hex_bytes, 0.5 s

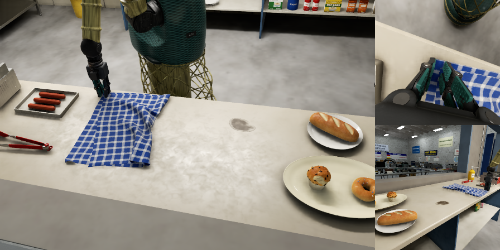R -450 917 1305, 0 100 0, 98 -1 -20, 20. Camera 940, -4 66 75, 100 6 0

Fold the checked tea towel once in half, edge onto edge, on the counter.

7ED7E371A8078057FAC49
